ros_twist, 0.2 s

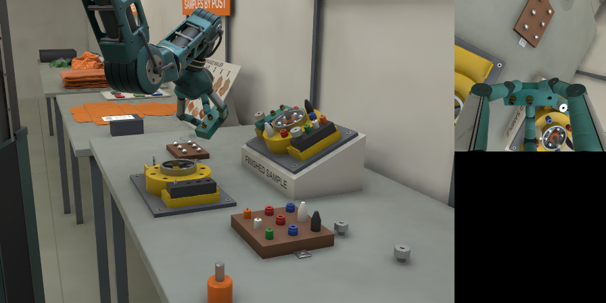R 265 425 147, 26 47 -84, 85 31 43, 40, tips 0 -25 149, 21 12 149, -32 18 152. Base. Camera 294 -811 400, 2 96 -27, 100 -2 0

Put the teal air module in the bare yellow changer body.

twist: {linear: {x: -0.068, y: -0.005, z: -0.015}, angular: {x: 0.05, y: -0.69, z: 1.06}}
gripper: {position: 0.026}
thumb: {thumb_x: 0.000, thumb_y: 0.000, thumb_z: 0.000}
index: {index_x: 0.000, index_y: 0.000, index_z: 0.000}
middle: {middle_x: 0.000, middle_y: 0.000, middle_z: 0.000}
cmd_vel: {linear: {x: 0.000, y: 0.000}, angular: {z: 0.00}}
